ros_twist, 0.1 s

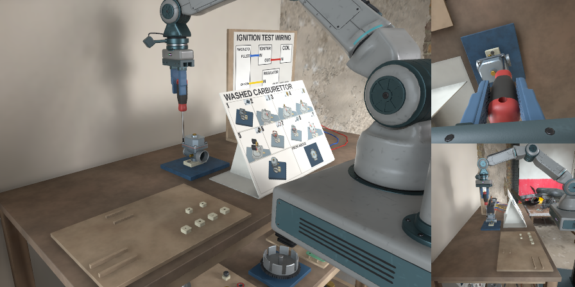R 680 102 255, 0 -2 -100, 100 -1 1, 31. Base. Camera -223 633 407, 77 -57 -30, -60 -80 0

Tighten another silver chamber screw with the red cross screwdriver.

twist: {linear: {x: 0.022, y: -0.004, z: 0.000}, angular: {x: -0.01, y: 0.00, z: -2.07}}
gripper: {position: 0.022}
cmd_vel: {linear: {x: 0.000, y: 0.000}, angular: {z: 0.00}}
